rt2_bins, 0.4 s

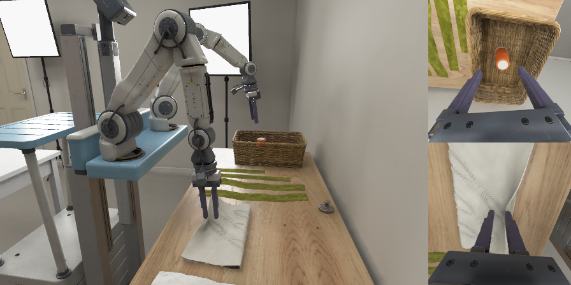R 566 -220 928, 9 -1 -100, -100 1 -9, 22. L 670 399 1104, 15 4 -99, -23 97 1, 76. Camera 713 -944 1374, -18 94 -28, 98 18 -1

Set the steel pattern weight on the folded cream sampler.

0 164 143 168 139 122 88 184 128 128 128 128 128 128 12
